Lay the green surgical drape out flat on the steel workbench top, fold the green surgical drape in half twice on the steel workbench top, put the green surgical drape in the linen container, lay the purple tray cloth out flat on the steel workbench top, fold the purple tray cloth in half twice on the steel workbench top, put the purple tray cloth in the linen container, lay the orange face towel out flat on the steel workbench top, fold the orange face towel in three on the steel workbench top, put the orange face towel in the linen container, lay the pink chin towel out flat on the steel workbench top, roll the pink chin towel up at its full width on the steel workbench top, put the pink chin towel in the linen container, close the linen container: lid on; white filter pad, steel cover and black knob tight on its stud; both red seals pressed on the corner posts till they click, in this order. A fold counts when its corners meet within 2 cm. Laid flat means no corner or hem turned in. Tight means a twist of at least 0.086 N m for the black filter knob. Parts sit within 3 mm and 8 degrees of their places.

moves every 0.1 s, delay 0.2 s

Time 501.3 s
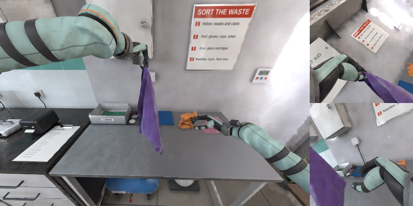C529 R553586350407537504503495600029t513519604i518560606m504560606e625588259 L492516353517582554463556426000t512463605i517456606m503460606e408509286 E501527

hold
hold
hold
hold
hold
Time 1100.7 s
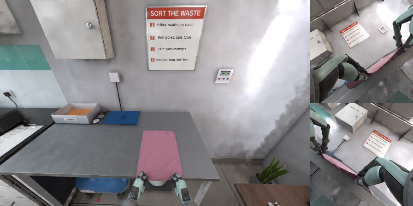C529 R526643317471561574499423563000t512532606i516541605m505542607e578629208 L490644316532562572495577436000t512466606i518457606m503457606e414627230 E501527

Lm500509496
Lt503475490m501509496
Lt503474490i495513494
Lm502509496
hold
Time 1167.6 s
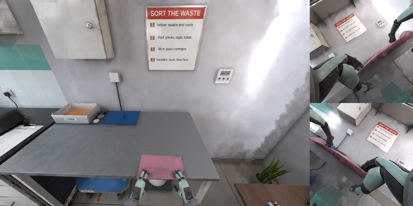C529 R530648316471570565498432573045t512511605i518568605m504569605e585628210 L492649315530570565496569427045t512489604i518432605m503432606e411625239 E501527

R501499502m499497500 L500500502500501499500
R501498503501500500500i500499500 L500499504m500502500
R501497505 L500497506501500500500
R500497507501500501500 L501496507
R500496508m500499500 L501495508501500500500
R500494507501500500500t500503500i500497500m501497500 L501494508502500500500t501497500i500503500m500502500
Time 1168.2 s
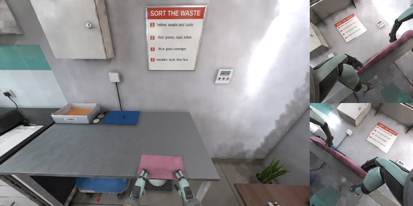C529 R530647318471569566498431572043t512511605i518568605m503567605e584628212 L492648317530569565496569428044t512489604i518432605m503433605e411625241 E501527

R500492504504500500500i500498500m501499500 L501493505503500500500i500502500m500500501
R500492500505500500500t501508499i500495500m501497500 L501492500505500500500t501492499i500505500m500502500
R500493497504500500500t500504500i500496500m500496500 L500492497505500499500t500496500m500504500
R499493496503500500500t500505500i500495500m500495500e493500493 L500493496503500499500t500494500i500507500m500508500
R500495497502501500500t500504500i500494500m500495500e496500495 L500495497502500500500i500504500m500505500
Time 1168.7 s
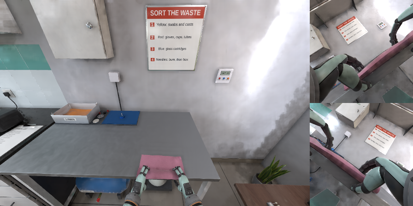C529 R530645320470566569498427569038t513514605i518565605m504564605e582629211 L492646319530566569496573432039t513486604i518435605m503434605e412625241 E501527

R500497498t500504500i500494500m500495500 L500497498i500504500m500505500
R500498499501500500500t500504500i500495500m500495500 Lt500497500i500504500m500505500
Rt500503499m500499499 Lt500497500i500504500
Rt500509498i500494498m500497499 Lt500499500i500501500m500501500
Rt501515496i499490497m500495498 Lt500495499i500502499m500501499
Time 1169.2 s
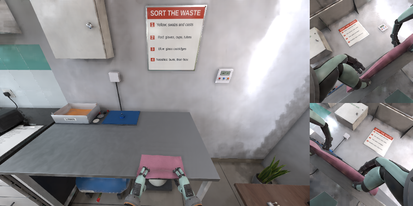C529 R530643319471564571498425566024t513521605i518557606m504557605e580628209 L492644318531564571496575434026t513480604i518442605m504442605e411625241 E501527

Rt501515496i499490497 Lt500498500i500501500m500501500
Rt501509498i500496499 Lt500496500i500502500m500502500
Rt500502500i500502501m500500501 Lt500491498i500506499m500504499
Lt500501500i500499500m500499500
Rt499497501 Li500499501
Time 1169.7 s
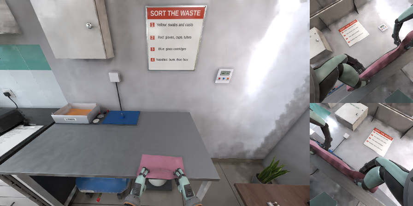C529 R530643319470563571498425566006t514532602i517548603m504552603e580628209 L492644318531564571496575434019t513476604i518445605m504445605e411625241 E501527

Li500497501m500498501
Rm500499500
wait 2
Rt500499501i500501501
Rt500501500i500499500 Lt500497500i500503500m500504500
Rt500503499i500497500m500499500 L500499499t500496500i500505500m500505500
R500499499t500505499i500496499m500498500 Lm500505500
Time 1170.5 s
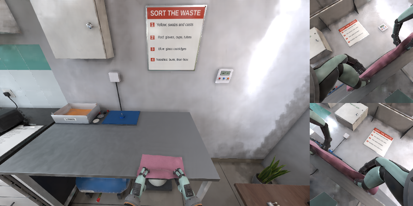C529 R530643319470563571498425566010t513529604i517551605m504552604e580628209 L492644318531564571496575434020t513477604i518445605m504445605e412625241 E501527

Lt500497500i500505500m500505500
Ri500497499m500498500 Lt500497500i500505500m500505500
Rt500504499 Lt499497500i500505500m500506500
Rm500498500 Lt499496500i500505500m500506499
Ri500496499 Lt500496500i500506500m500507499
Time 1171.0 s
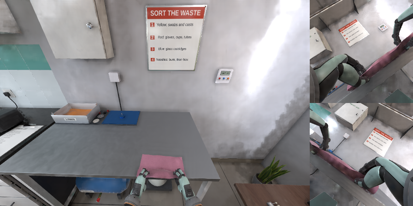C529 R530643319470563571498425566005t513532603i517549604m504550605e580628209 L492644318531564571496575434007t513472604i518452606m503452606e412625241 E501527

Rm500498499 Lt500495500i500506499m500507499
Lt500498500i500507498m500507499
Rm500498499 Lt500495499i500504499m500504498
Lt501487496i499508497m501506496
Lt502479493i498512495m501508495
Lt502477492i498514494m501509495
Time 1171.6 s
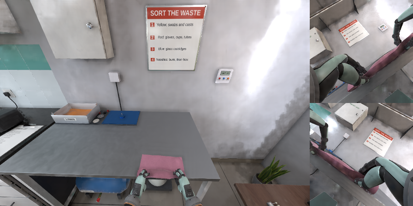C529 R530643319470563571498425566005t513531604i517548604m504549605e580628209 L492644318531564571496575434005t513474606i518457606m503455607e411625241 E501527

hold
Lt502478492
hold
R500498501498500500500 L500499500498500500500e499499504
R500497501496500500500 L500498501496499500500
R501496502492501500500 L500496503492499501500
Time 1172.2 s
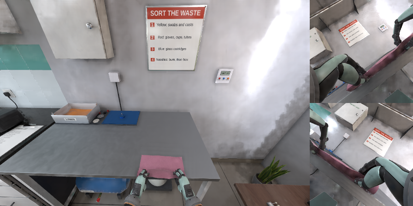C529 R530643319470563571498425566005t513531604i517548605m504549605e580628209 L492644318531564571496575434003t512472605i516457606m504456606e411625241 E501527

R501495503488501499500 L500495504488499502500
R500494504486501499500t500505498 L500494505486499502500t502480493i500513495m500508496
R500494505485501499500t500507498i500495499 L500494506485499501500t502484495i501511496m500507497
R500494505484501499500t501508497i500494498m500497499 L500494506485499501500t502483495
R500493505484500499500t501510497i500493498 L500494506485499502500t503482494i502511496m501507497e506499515
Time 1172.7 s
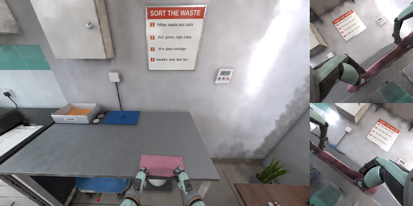C529 R530641320472577558499439580005t513531603i517548605m504549605e591627222 L492642320528577557496560420003t512472605i514457605m503456606e412625244 E501527

R500493506485500499500t501512496i499492497m500496499 L500493506484499501500t502480493i499512495m501508496e508499516
R500493506485501499500t501514495i499491497m500495499 L500493507484499501500e510500515
R500493507484501500500t501515494m500495498 L500493507485499501500t501478492i499513495m501508496e512501515
R499492507484501500500i500490496m500495498 L500493507485499501500t501476491i498513494m501509495e513500516
R499493508485501500500t502516494m500495498 L500493507485499501500e515500517
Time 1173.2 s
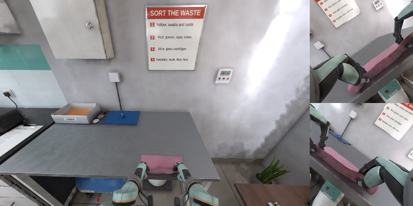C529 R530640323474590536499462593003t513531604i517547605m504548605e592627233 L492640322526590535497537407003t513473606i519458605m503457606e416625251 E501527

R500494508485501500500 L500493508485499501500e515499516
R501494508485500500500 L500494509485499500500e516499517
R500494509486500500500 L500495509486499500500e517498517
R500496509486501499500 L500496509486499501500e517497517
R500496510486501499500 L500496510486499501500
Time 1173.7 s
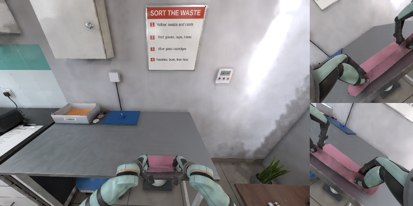C529 R530637327474596507500493600003t513531604i518546605m503547605e584627250 L492637326525597506498507400002t512474606i515460605m504458606e426624261 E501527

R500496508488501500500 L500496509488499500500
R500497506491501500500t501514495i499492497 L500497506492499500500
R500497503495500500500t501513496i499493498m500496499 L500497502496500500500
Rt500507498i499496499m500498500 L500498499498500500500
Rt500508498
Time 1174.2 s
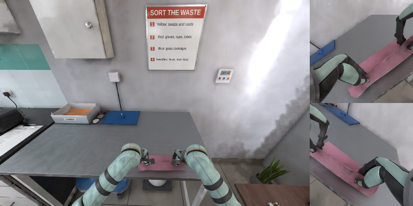C529 R530637331475596486502515599003t513531604i518546605m503547605e578625259 L492636330525596486499486401002t512474606i515460605m504458606e432622268 E501527

Rm501497499
Ri500495498
R500499501499500500500 L500499501499500500500
R500499502496500500500 L500499503496500500500
R500499504493500500500 L500499506493500500500
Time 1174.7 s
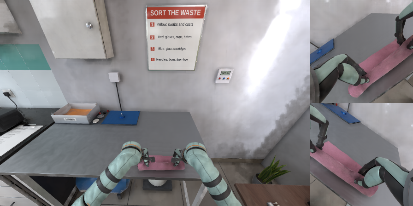C529 R530636331475596485501516599004t513531605i518546605m504547605e578625260 L492636331525596485499484401002t512474606i515460605m504458606e432622269 E501527

R500499507490500500500 L500499509490500501500
R500499508488500500500 L500499509488500501500e507488520
R500499508487500500500 L500499509487500500500e500484523
R500499508488500500500 L499499510488500500500e500483523
R500499508489500500500e501487521 L499499510489500500500
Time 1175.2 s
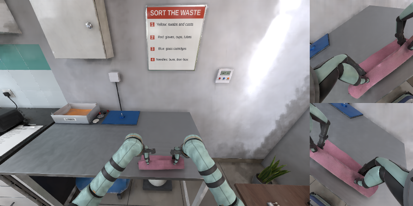C529 R530637334475592471501531595004t513530605i518546605m504547605e575622266 L492636334524592470500470405002t512474606i515460605m504458606e435619275 E501527

R500500507490500500500e506485521 L499500509490500500500
R500501507492500500500t501510497e505486518 L500501509491500500500
R501502507493500500500t501512496i499493498m500496498 L501502509492500500500
R500503506492500500500t501513495i499492497 L500503508493500500500e504487513
R499503506493500500500t500509497i500495498m500497498 L499503507494500500500e500487513
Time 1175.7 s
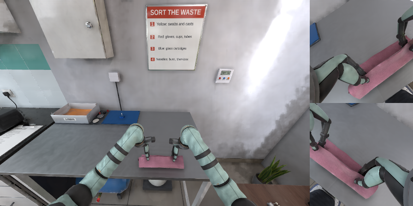C529 R530638337475584452501550587004t513531605i518546605m504547605e575615277 L492637339524584451499450413002t512474606i515460605m504458606e438611284 E501527

R500504505495500500500i500495498m500497499 L499503506495499500500e500489511
R500504504497500500500 L500503505497499500500e502492507
R500502502 L500502503499500500500
R500500500500500500500 L500501501
L500500499500500500500
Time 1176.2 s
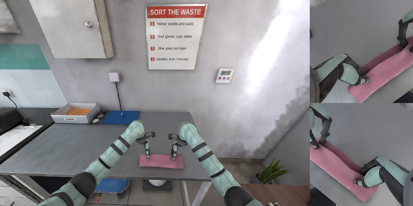C529 R530641341475578442501560580004t513531605i518546605m504547605e572611282 L492640343525578442500440420002t512474606i515460605m504458606e439605290 E501527

hold
hold
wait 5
R500497497 L499497498
R500495496502500500500 L499495497502500500500
R500494495503500500500 L500494494503500500500
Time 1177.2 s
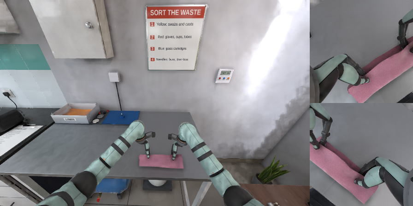C529 R530641341475578442501560580003t513531605i518546605m504547605e572611282 L492640344524578442500440420002t512474606i515460605m504458606e439605290 E501527

R501494493504500500500 L500493492504500500500
R500494492504500500500 L500494491504500500500
R499496492504500500500 L500496490504500500500
R500498492504500500500 L499497490504500500500
R500498492 L499498490503500500500
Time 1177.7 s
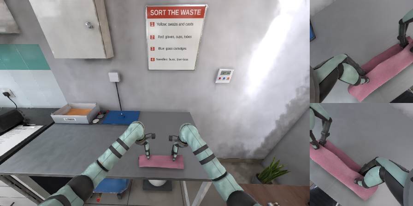C529 R530639339475581447501555584003t513531605i518546605m504547605e574613279 L492638341524581447500445416002t512474606i515460605m504458606e437608288 E501527

R500500494498500500500 L500501492498500500500
R500502497494500500500 L500503495493500500500
R500503498493500500500 L500504498493500500500
R500503499494500500500 L500504499494500500500
R500501499
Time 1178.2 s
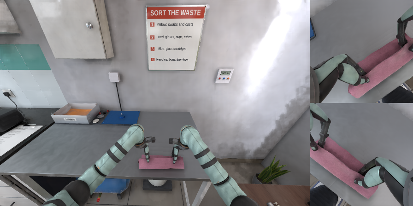C529 R530640336475581447501555583003t513531605i518546605m504547605e575614278 L492639337525581446500445417002t512474606i515460605m504458606e435610286 E501527

R500499498499500500500 L500499499499500500500
hold
hold
R500499500503500500500t500508498 L499499499503500500500
R500499501506500500500t500507498i499496499 L499499499506500500500t502480494i501508497m500505497
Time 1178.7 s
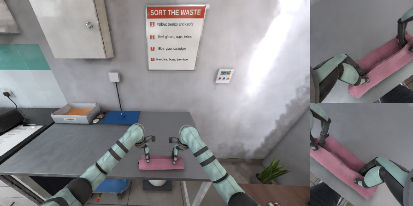C529 R530641335475577442501560580004t513531605i518546605m504547605e575613279 L492640337525578442500440420002t512474606i515460605m504458606e436609287 E501527

R500499500509500500500t500505498i500497499m500499499 L499499499509500500500t501489497i502499500m500498499
R500499500513501501500t500501499i500501500m500501500 L499499500512500499500t501493498i502495500m500497499
R500498501514501501500t500497500i500505500m500505500 L500498501514500499500t501499499i501493499m500491499
R500498502514500500500t500498500i500503500m500503500 L500499502515500500500t500495499i501491501m500497499
R500499503515500500500t500493500i500508500m500507500 L500499503515500500500t500501499i501489499m500493499
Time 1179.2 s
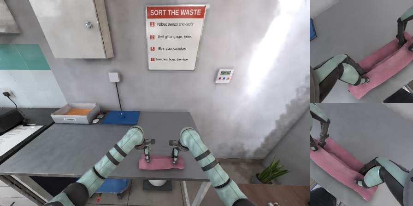C529 R530641336474585453501549587004t513530604i518547605m504548605e576616274 L492640337525584453499451413004t512473605i517457606m503455606e434612283 E501527

R500498503514500500500t500497500i500503500m500502500 L500498502514500500500t500500499i501493500m500498500
R500495501512500500500t500493500i500507500m500507500 L500495500512500500500t500508499i500493499m500493500
R499492498510500500500t500498500i500501500m500502500 L500491499510500499500t500505499i500499500m500498500
R499490498508500500500t500493500i500506500m500507500 L500491499507500500500t500509500i500495500m500493500
R499491498505500500500t500494500i500506500m500506500 L501492499505500500500t500508500i500494500m500493500
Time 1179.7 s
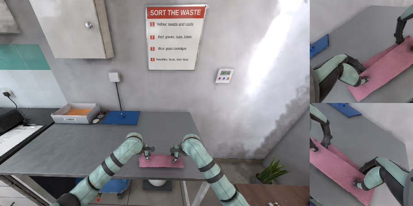C529 R530640339474594477501524597017t513525604i518554605m504554605e579620268 L492640340525594477499476403014t513473604i518445605m503447605e430615278 E501527

L501494499t500506501
hold
hold
R500498499
hold
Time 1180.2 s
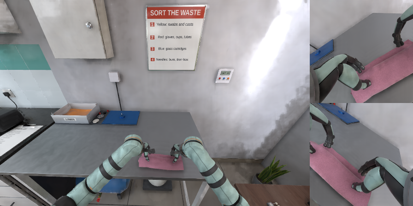C529 R530638339474595484501516599032t513518604i518562605m504562605e580621266 L492637340525595484499484401032t513483604i518438605m503438605e429616277 E501527

R500498499
Rt500498500i500501500m500501500 Lt500501500i500499501m500499500
R500497495502500500500 L500497496502500500500
R500495490504500500500 L500495491504500500500
R500494484506500500500t500497500i500503500m500503500 L500494486506500500500t500503500i500498500m500497500
R500494480509500499500t500499500i500501500m500501500 L499494483509500500500t500501500i500499500m500499500
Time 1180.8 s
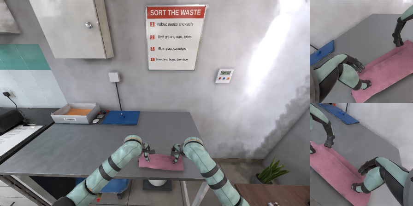C529 R530637337474596487501514599034t513516604i518563605m504563605e580622264 L492636338525596487499487401034t512484605i518437606m503437605e428617275 E501527

R499496480510500500500t500495500i500505500m500505500 L499496483510500500500t500505500i500495500m500495500
R499498483510500500500 L500498485510500500500
R500502489 L500502490
R500507494500500500500 L500506495500500500500
R500510498498500500500 L500509498498500500500
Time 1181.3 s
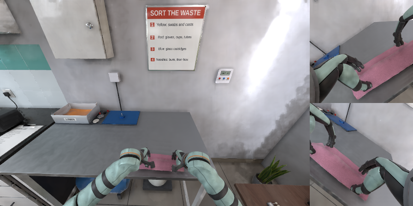C529 R530635330474597502502498600043t512512604i518567605m504568606e584625255 L492635332525597502499502400043t512488605i518433606m503432605e425620269 E501527

R500510499497500500500 L500510498497500500500
R499508498 L500509498
R499506498498500500500 L500507499498500500500
R500504499498500500500 L500505500498500500500
R500504500498500500500 L500503500498500500500
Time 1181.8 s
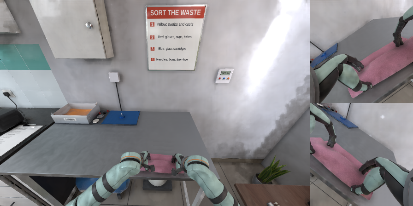C529 R530641328474597499502501600045t512511604i518568605m504568606e584626252 L492641331525597498499499400044t512489605i518432606m503432605e424621266 E501527

R500503500498500500500 L500502500498500500500
hold
hold
L500499498
hold
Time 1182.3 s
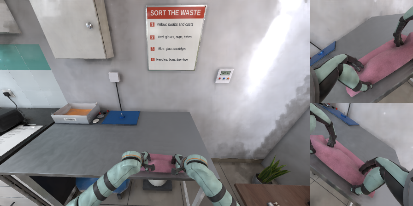C529 R530643329474597496502505600045t512511604i518568605m504568605e584626252 L492643331525597495499495400044t512489605i518432606m503432605e425621267 E501527

Rm499499500
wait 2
R500499499502500500500 L500498499502500500500m501501500
R500498498506500500500 L500498497506500500500
R500497497510500500500 L499497496510500500500
R500496497514500500500m501501500 L499495495514500500500
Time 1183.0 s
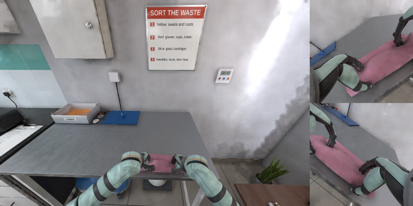C529 R530643329474597497502503600045t512511604i518568605m503567605e584626252 L492643331525597496499496400044t512489605i518432606m503432605e424622266 E501527

R500495498516500500500 L500494494516500500500
R500495498516500500500 L500495495516500499500m499500500
R500494498515500500500 L500495497515500499500
R500494499514500500500 L500494498514500500500
R499493501511500500500 L500492500511500500500
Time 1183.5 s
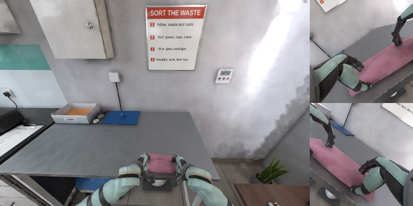C529 R530640329474594524502475597045t512511604i518568605m504568605e589627242 L492641330526594524499525403044t512489605i518432606m504433605e419624259 E501527

R499491502508500500500 L500491502508500500500e495498501
R500492504 L500492504
R500493506 L500494506
R500494508499500500500 L500495508499500500500
R500496509498500500500 L500495509498500500500
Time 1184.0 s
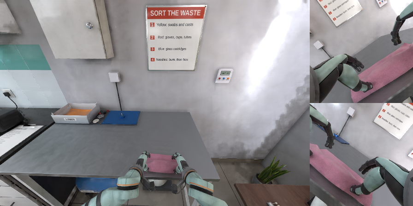C529 R530637331475589538501461592045t512511604i518568605m504568605e590627240 L492637331525589537499539408044t512489605i518432606m503433605e418623258 E501527

R501497510496500500500 L500497510496500500500
R501498510495500500500 L500498510495500500500
R500498510495500500500 L500498511495500500500
R500499510495500500500 L500499510495500500500
R500499508496500500500 L500499508496500500500
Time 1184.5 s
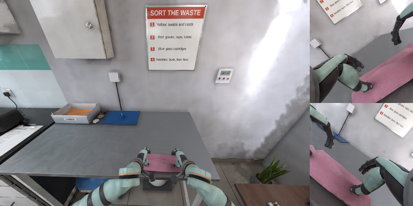C529 R530636336475591533501467594045t512511604i518568605m504568605e588626247 L492636337525591532499534406044t512489605i518432606m503433605e419622263 E501527

R500499506497500500500 L500499505497500500500
hold
R500498500 L500498500
hold
hold
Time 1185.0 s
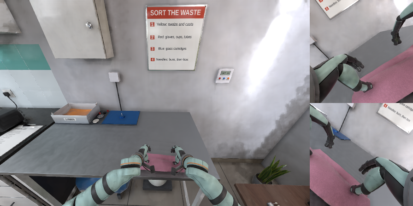C529 R530636340474593526501473596045t512511604i518568605m504568605e587625252 L492636340525593526499527404044t512489605i518432606m503433605e421620267 E501527

hold
hold
R500498495498500500500 L500498495498500500500
R500498490495500500500e501500501 L500498491495500500500
R499498486492500500500e500500501 L499498486492500500500e501500500
R499498483490500500500 L500499483490500500500
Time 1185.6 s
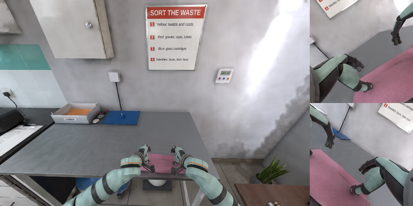C529 R530636339474593525501474597045t512511604i518568605m504568605e587625252 L492636340526593525499526403044t512489605i518432606m503433605e421620267 E501527

R500498482488500500500 L500499483488500500500
R499498483488500500500 L500499484488500500500
R499501484491500500500 L500500484491500500500
R499503485494500500500 L499503484494500501500
R499505487496500500500 L499506487496500501500
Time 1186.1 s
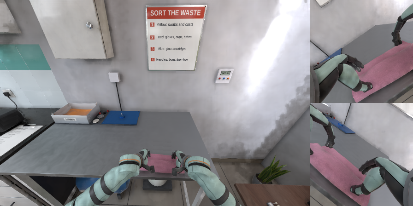C529 R530636330474596506502495600045t512511604i518568605m504568605e584626251 L493636330526596505499505400044t512489605i518432606m503433605e424622265 E501527

R500507491497500500500 L500506492497500500500
R500507496497500500500 L500506496497500500500
R500506499497500500500 L500506499497500500500
R500505500498500500500 L500506500498500500500
R500505500498500500500 L500505500498500500500
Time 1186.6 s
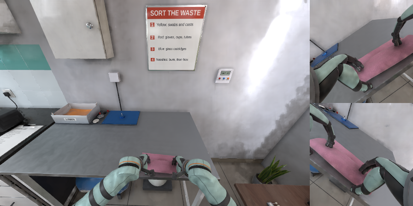C529 R529640325474597499502502600045t512511604i518568605m504568605e584627249 L492640326525597498499498400044t512489605i518432606m503433605e424623263 E501527

R500503499 L500503499
R500502499499500500500m499500500 L500501499
hold
Lm501499500
L500499499499500500500
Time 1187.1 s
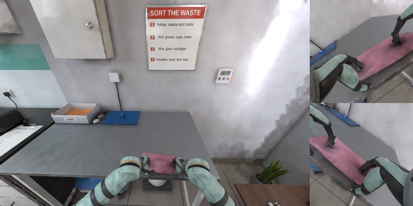C529 R529642325474596496501504600045t512511604i518568605m504568605e584627249 L492642326526597496499496400044t512489605i518432606m503433605e424623263 E501527

hold
hold
R501500498m499501501
R501500496 L500499497
R501500495 L500499495m499499501
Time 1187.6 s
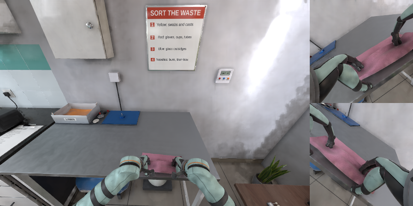C529 R529642325474596496501504600045t512511604i518568605m504568605e584627249 L492642326526597495499495400044t512489605i518432606m504432605e425623263 E501527

R500500493 L500499492
R500500490500500500500m500500501 L500499489501500500500e496501495
R500499488501500500500 L500500487502500500500
R500500487501500500500 L500500484
R499500487501500500500 L499500483501500500500m500501500
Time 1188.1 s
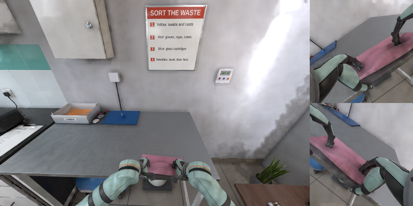C529 R529642322474597497501504600045t512511604i518568605m503569605e584628247 L492642322526597496499496400045t512489605i518432606m503431606e424624261 E501527

R499500488502500500500m500499500 L499500485501500500500
R499501490502500500500m500498500 L500500487502500500500m500502500
R500501493505500500500 L500501491506500500500
R500502495509500500500 L500501495509501500500
R500503496513499500500 L500502496512501500500
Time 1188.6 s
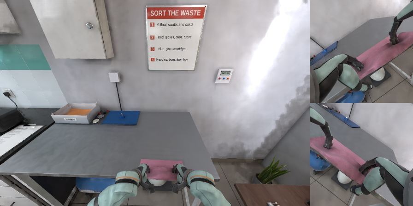C529 R529643316474597501502499600045t512510604i518568605m504568606e585628241 L492643315526597501500501400045t512489605i518432606m503431606e422626255 E501527

R500504496515499500500 L499504497515501499500
R501505496516499500500 L499505497517501499500e483496490
R501505497517499501500m499499500 L499505496517501499500
R500505497517499501500e510496480 L499505497516501499500m500501500
R500505497517499500500m499499499 L500505498516501499500m500501499
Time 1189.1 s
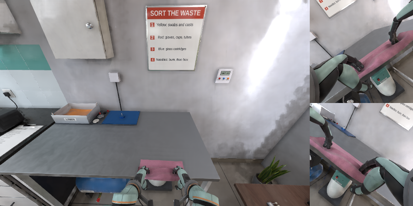C529 R530644316474593526500473596045t512510604i518568605m504568606e591627231 L492645314526593526498527404044t512489605i518432606m504432606e415625250 E501527

R500505498517499500500 L500505499517502499500
R500505498517498501500 L499505499517502499500
R501505499516498501500 L499505499516501499500m499501500e496499492
R501505499516499501500 L500504500515501499500m499501500e498500495
R500504499513499501500i500499500m500498500 L500503500512501499500
